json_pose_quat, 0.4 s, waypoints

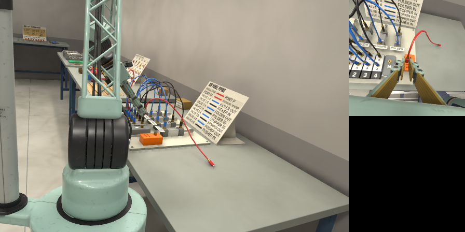R 629 -27 172, 17 -58 -80, -92 -39 9, 13. Base. Camera -617 -176 534, 96 -1 -29, 3 -99 13
{"arm": {"position": [0.629, -0.027, 0.172], "rotation": [0.212, 0.799, -0.510, 0.240], "gripper": 0.013}, "base": [0.000, 0.000, 0.000]}

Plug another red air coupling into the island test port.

{"arm": {"position": [0.699, -0.011, 0.130], "rotation": [0.204, 0.787, -0.479, 0.332], "gripper": 0.000}}
